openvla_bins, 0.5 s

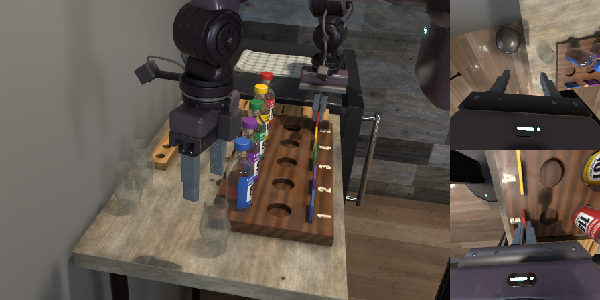R 236 -86 1174, -4 87 49, -98 -13 15, 4. L -29 40 658, -4 87 49, 45 -42 79, 66. Base. Camera 1414, 4 -87 -49

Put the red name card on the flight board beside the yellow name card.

128 133 131 128 128 128 0 128 128 128 128 128 128 152 128 128 128
